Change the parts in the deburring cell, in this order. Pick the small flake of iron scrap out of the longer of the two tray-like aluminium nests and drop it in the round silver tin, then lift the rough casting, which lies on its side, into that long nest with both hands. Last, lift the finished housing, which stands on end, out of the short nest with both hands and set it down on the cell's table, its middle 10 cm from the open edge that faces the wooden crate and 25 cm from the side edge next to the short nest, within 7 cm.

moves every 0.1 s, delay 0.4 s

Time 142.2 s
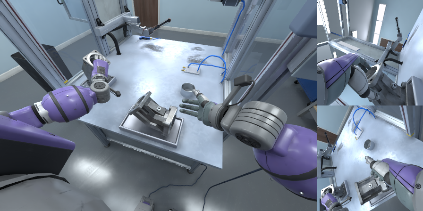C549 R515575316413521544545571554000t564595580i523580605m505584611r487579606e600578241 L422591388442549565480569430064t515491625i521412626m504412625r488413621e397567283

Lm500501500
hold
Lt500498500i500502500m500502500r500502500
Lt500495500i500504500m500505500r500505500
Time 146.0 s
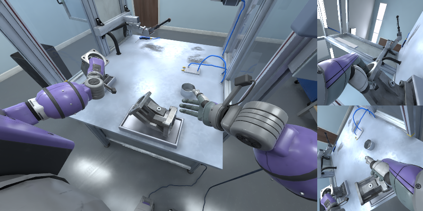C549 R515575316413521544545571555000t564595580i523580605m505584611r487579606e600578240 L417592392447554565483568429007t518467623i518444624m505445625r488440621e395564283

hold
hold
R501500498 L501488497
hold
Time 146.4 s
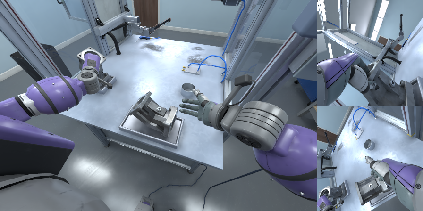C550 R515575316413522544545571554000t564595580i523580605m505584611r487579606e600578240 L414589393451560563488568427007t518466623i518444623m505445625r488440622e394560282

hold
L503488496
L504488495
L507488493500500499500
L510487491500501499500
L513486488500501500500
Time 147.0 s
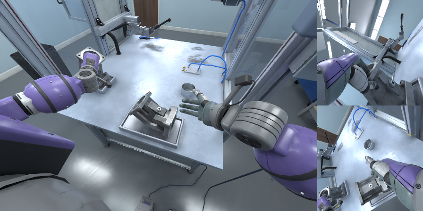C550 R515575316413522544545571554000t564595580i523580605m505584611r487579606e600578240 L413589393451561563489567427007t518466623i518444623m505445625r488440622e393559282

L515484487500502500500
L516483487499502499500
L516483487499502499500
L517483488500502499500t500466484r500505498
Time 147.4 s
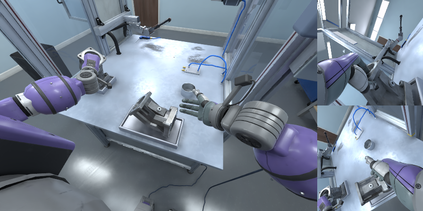C550 R515575316413522543545571554000t564595580i523580605m505584611r487579606e601578240 L415589392452561564488567427007t519467623i518444624m505445625r488440622e393559281

L517483487500502499500
L518483485500503499500
L517484486
L515484488501501499500
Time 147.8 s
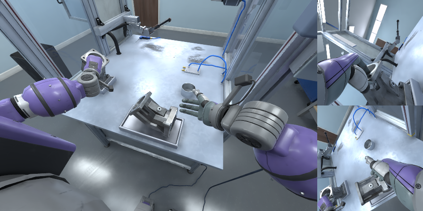C550 R515575316413522543545571554000t564595580i523580605m505584611r487579606e601578240 L419589388455561565485566427007t518467623i517444624m505447624r488439622e392558280

L514485490
L513485490500500499500
hold
hold
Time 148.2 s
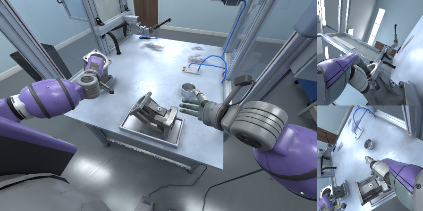C550 R515575316413522543545571554000t564595580i523580605m505584611r487579606e601578240 L423589386457561567482566427007t517467623i517443624m505446624r487439622e391557279

hold
L510486492
L513486491
L516486491
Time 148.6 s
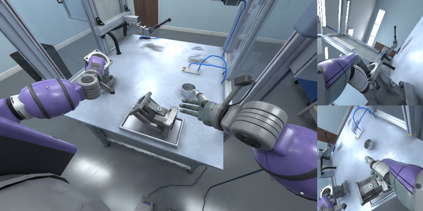C550 R515575316413522543545571554000t564595580i523580605m505584611r487579606e601578239 L425589385458561567481566428006t517466623i517443624m505446624r487439622e391557279

L519485490
L518485490
L516485491
L513486493
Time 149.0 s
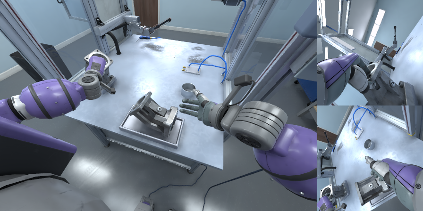C550 R516575316413522543545571554000t564595580i523580605m505584611r487579606e601578239 L425589385458561567481566428007t517466623i517443624m505446624r487439622e391557279

hold
L508489494
L506491494501500500500
L505493494
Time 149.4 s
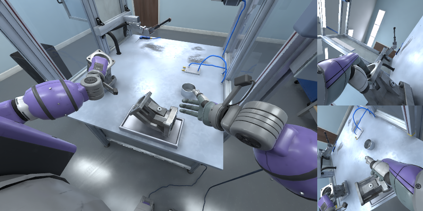C550 R515575316413522543545571554000t564595580i523580605m505584611r487579606e601578240 L428588384458561567481566428006t517466623i517443624m505446624r487439622e392559280

L504495495500499501500
L503496495
L503497496500499500500
L502497496500499500500e501500501
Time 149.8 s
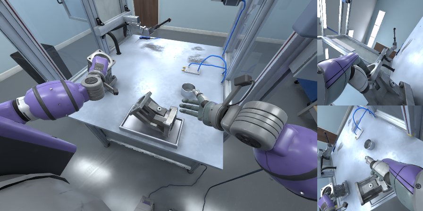C550 R515575316413522543545571554000t564595580i523580605m505584611r487579606e601578240 L428588384458560568480567428006t517465623i517443624m505446624r487439622e392559280

Le501500501
hold
hold
L502497498
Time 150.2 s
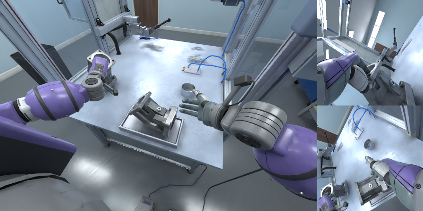C549 R515575316413522543544571554000t564595580i523580605m505584611r487579606e600578240 L428588385457559568480567429005t517464622i517443624m505446624r487438622e392560280

L499501501500500500500t502477490i502515494m500507496r501506498
L499501501t501492498i501505499m500502499r500502499
L501501500t500501500i500499500m500499500r500499500
Lt500502500i500499500m500499500r500498500
Lt500502500i500499500m500498500r500498500
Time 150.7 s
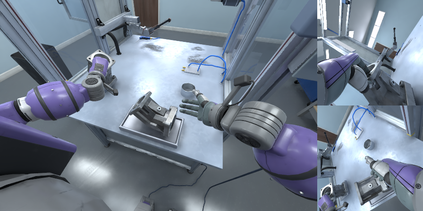C549 R515575316413522543545571554000t564595580i523580605m505584611r487579606e600578240 L428588385457559568479567429004t517464622i517442624m505446624r487438622e392560280

Lt500502500i500498500m500498500r500497500
Lt500506501i500494500m501493500r500494500
Lt500515502i501486500m500491500r500490499
Lt499519502i501479500m500486500r500487499
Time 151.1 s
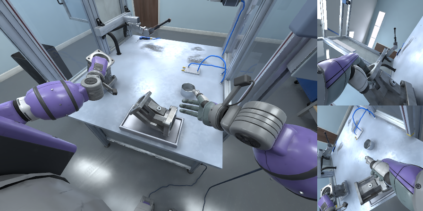C549 R515575316413521544544571554000t564595580i523580605m505584611r487579606e600578241 L427588386457559569479567429008t516466622i517440624m505444625r487437623e392560281

Lt499519501i501481500m500484500r500485499
Lt499511500i501490500
Li502497500m500489500
Li502500500
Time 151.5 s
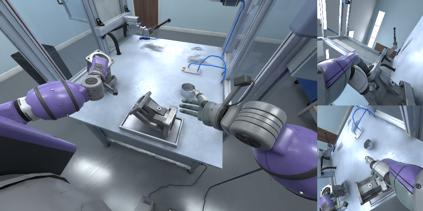C549 R515575316413521544544571554000t564595580i523580605m505584611r487579606e600578241 L427589386457559568479567429021t516472623i517434625m505437625r487431622e392560281

hold
hold
hold
hold
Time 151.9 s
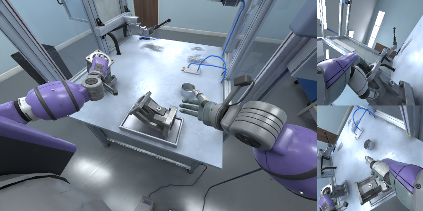C549 R515575316413521544544571554000t564595580i523580605m505584611r487579606e600578241 L427589385457559568479567429055t515489624i519416625m505421625r487416621e392560281

hold
L501497498e499495502
L503494496
L505490493
L507488490
L506483492498498499500
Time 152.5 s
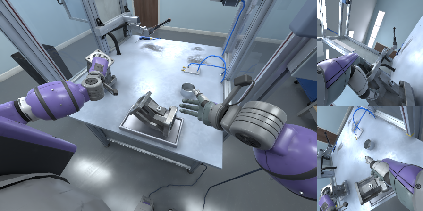C549 R515575316413521544544571554000t564595580i523580605m505584611r487579606e600578241 L427589385457559568479567429058t515490624i520417625m504417625r487416621e392560281

L505480498496496497500t500501500
L502476509492492493500
L499473519487489490500i501499500m500499500r500499500
L496470526484487488500
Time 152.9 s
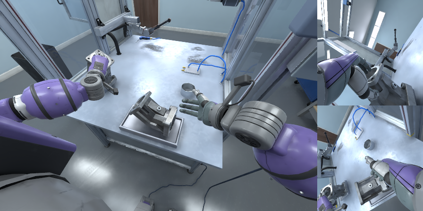C549 R515575316413521543544571554000t564595580i523580605m505584611r487579606e600578241 L429584382457560568480567428058t515490624i520417625m504417625r487416621e391557281

L494471530482486487500m500498500
L491476532482485486500
L488480534482485486500t500501500i500499500r500499500
L486486534482486486500
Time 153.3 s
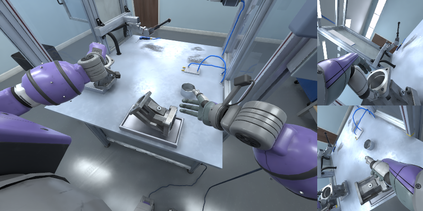C549 R515575316413521544545571554000t564595580i523580605m505584611r487579606e600578241 L429573388457576549500555416059t515491624i521416625m504416625r487415621e397558290

L485489532483486487500
L488493524488489490500
L492496515492493494500
L494499507
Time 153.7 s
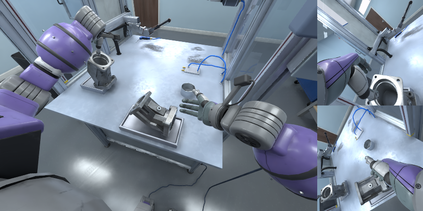C549 R515575316413521544545571554000t564595580i523580605m505584611r487579606e600578241 L426566399466591521525531408061t515491624i521415625m504415625r487415621e410557303

L497500502500498500500
hold
hold
hold
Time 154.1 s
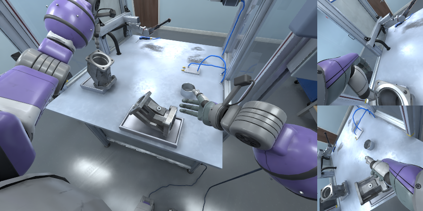C549 R515575316413521544545571554000t564595580i523580605m505584611r487579606e600578241 L422563407477597501540510409061t515491624i521415625m504415625r487414621e425547316

hold
L499500500
L499501500
hold
hold
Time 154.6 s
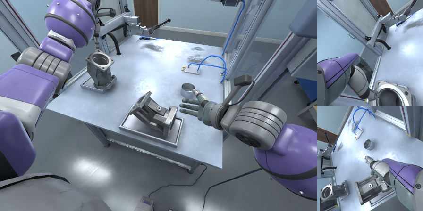C549 R515575316413521544544571554000t564595580i523580605m505584611r487579606e600578241 L422563408477597501541511409061t515491624i521415625m504415625r487414621e426546317

hold
Rt502498501i500501502
Rt511480513i499506511m500503503r500501502
Rt507449532i498515519m500508508r500508509
Rt481421542i498519517m500514511r500518514
Rt444414531i499515508m500519510r500521513
Rt445439515i499506502r500517507
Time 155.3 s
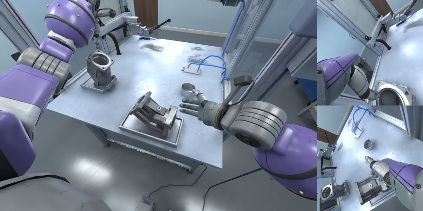C549 R515575316413521544545571554000t565595580i523581605m505584611r487579606e600578241 L421564408477597501541511409061t515491624i521415625m504415625r487414621e425546316

Rt467466500i500504499
Rt491486497r500505500
Rt494495498
hold
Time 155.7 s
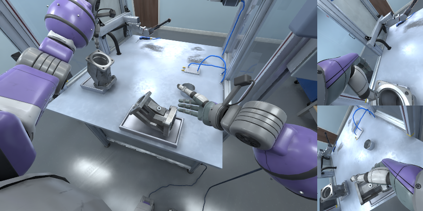C549 R515575316413521544545571555064t554522623i521602625m504599623r487596620e600578241 L421564407477597501541511409061t515491624i521415625m504415625r487414621e425546316

R500499502501500500500
R500498506503500499500
R500496511506500497500
R500494515510500496500
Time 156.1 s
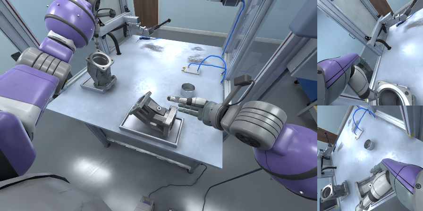C549 R515575316413521544544571555096t519488623i521602626m504606625r487606622e600578241 L421564408477597501541511409061t515491624i521415625m504415625r487414621e425546316

R500491520513500495500
R500489524515500493500
R499486527518500490500
R498485529521501488500
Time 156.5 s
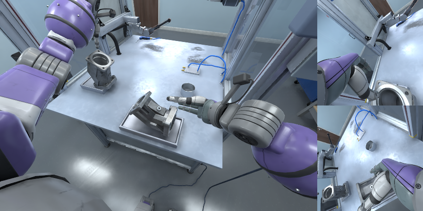C549 R515574319413521544546568558096t515488623i521601626m504606625r487606621e599578242 L421564408477597501541511409061t515491624i521415625m504415625r487414621e425546316

R497483530523500486500
R495480531526500483500
R493479531527500480500
R490478529529500477500
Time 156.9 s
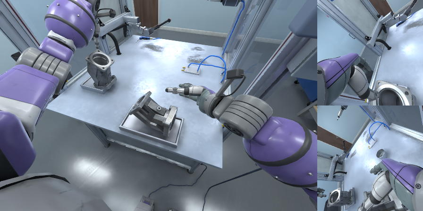C549 R515570329415520549552548571096t515488623i521601626m504606625r487606621e597579246 L422564408477597501541511409061t515491624i521415625m504415625r487414621e425546316

R486477526530500474500
R482477524531501471500
R477478521533501467500
R472482517533501464500
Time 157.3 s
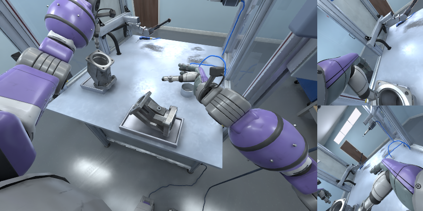C549 R514562342420521556558506581096t515488623i521601626m504606625r487606621e591579252 L421564408477597501541511409061t515491624i521415625m504415625r487414621e425546316

R467485514533501461500
R462488512533502459500
R458493509534502457500e475497519
R455498506534502455500e474497517
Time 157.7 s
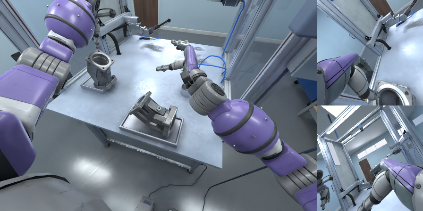C549 R507552353431526567547446570096t515488623i521601626m504606625r487606621e583579260 L422564408477597501541511409061t515491624i521415625m504415625r487414621e425546316

R455504505533503455500e475494516
R453508504534503453500e474491516
R455514504533503453500e475491515
R457518504533503453500e476491514
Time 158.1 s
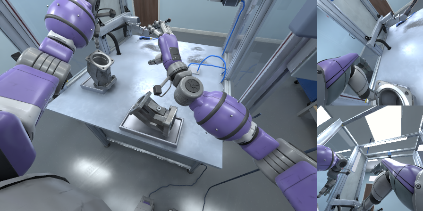C549 R491547359449526582500405530096t515488623i521601626m504606625r487606621e574577269 L422564407477597501541511409061t515491624i521415625m504415625r487414621e425546316

R461521505532503454500e477490513
R465523506531503455500e477490511
R470524507529503457500
R475524509528503458500
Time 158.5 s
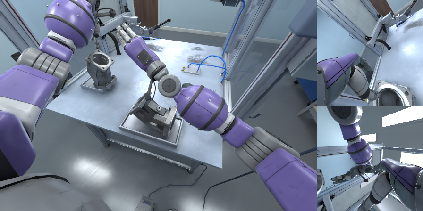C549 R472550362467511594437424486096t515488623i521601626m504606625r487606621e563574276 L421564407477597501541511409061t515491624i521415625m504415625r487414621e425546316

R479523510527502460500e480489508
R483520510525502462500e481487508
R487518511524502464500
R491515511521503468500
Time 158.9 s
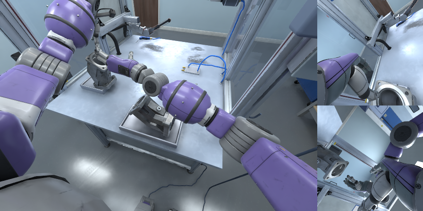C549 R457558364470486594405491469096t515488623i521601626m504606625r487606621e552570280 L421563407477597501541511409061t515491624i521415625m504415625r487414621e425546316

R494513510519502470500
R495510509517502474500
R497507509515502478500
R498505507512502482500
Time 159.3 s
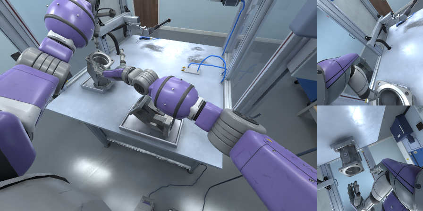C549 R449566368460470587417553481096t515488623i521601626m504606625r487606621e544565283 L421563407477597501541511409061t515491624i521415625m504415625r487414621e425546316

R499503506509502486500
R500502504506501490500
R500501503503500494500
hold
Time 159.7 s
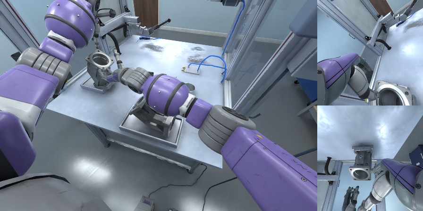C549 R446571372450465579445583502096t515488623i521601626m504606625r487606621e538563284 L421564407477597501541511409061t515491624i521415625m504415625r487414621e425546316

hold
R500501499500501500500
hold
R500500500500500500500
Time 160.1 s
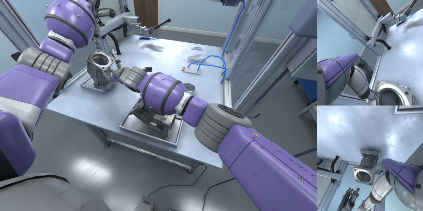C549 R446572374445466576459590511096t515488623i521602626m504606625r487606621e536561285 L421564407477597501541511409061t515491624i521415625m504415625r487414621e425546316

L500499500
R500498500 L500498500
Re505504505 L500498499e495502502
Re506508507 Le494506504
